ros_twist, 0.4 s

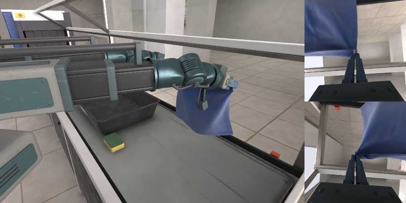R 438 -805 333, 66 -66 -36, 71 71 0, 4. L 632 -613 334, 65 -67 -35, 71 70 -1, 4. Camera -139 -611 529, 90 13 -42, 13 -99 -1

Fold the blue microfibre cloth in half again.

right_twist: {linear: {x: 0.000, y: -0.001, z: -0.005}, angular: {x: 0.00, y: 0.00, z: 0.00}}
right_gripper: {position: 0.006}
left_twist: {linear: {x: 0.000, y: -0.001, z: -0.005}, angular: {x: 0.00, y: 0.00, z: 0.00}}
left_gripper: {position: 0.000}
